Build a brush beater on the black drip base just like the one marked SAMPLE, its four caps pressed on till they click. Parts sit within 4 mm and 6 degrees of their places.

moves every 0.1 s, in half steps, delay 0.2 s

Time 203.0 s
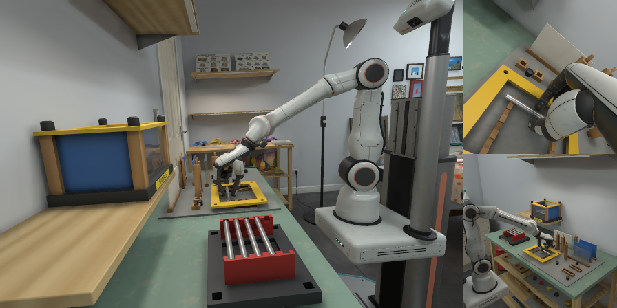C511 R492586467497600501400497498006t522546677i522587678m509562606r486557594l469555585e623480464

R502498502
hold
Rt500504500i500496500
hold
Ri500496500
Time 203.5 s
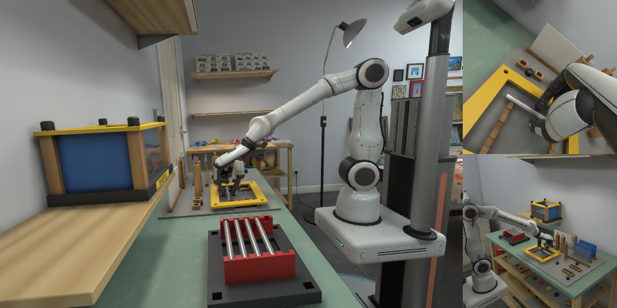C511 R492586467497600501400497497007t522546676i522587678m509562606r486557594l469555585e623480464

Rt500503500i501496500
Ri501496500
Rt499500500i500501500
Rt500502499i500497499m500500499r500500499l501500499
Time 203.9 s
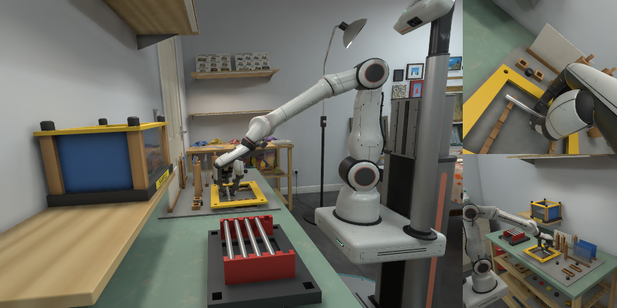C511 R492586468497600501400497498001t522550676i523582678m509562606r486557594l469555585e623480464

Rt501507498i501492497m500500495r500500496l501501497
Rt501510497i502489496l501501496
Rm500500495r500500496l501501496
Rm500500496r500500496l501501496
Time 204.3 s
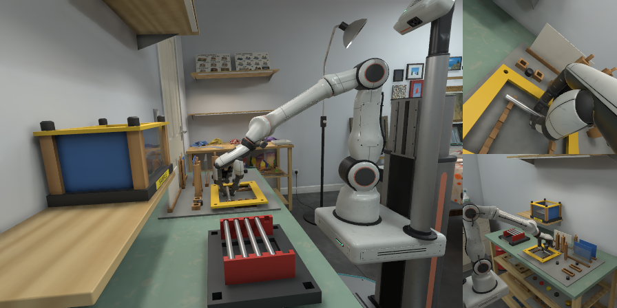C511 R492586468497600501400497498000t522552676i523580678m509562602r486557591l470556582e623480464

Ri501491497m500500496r500500496
Rm500500496r500501496l500500497
R502498500m500500496r500501496l500500497
Rm500500496r500501496l500501497
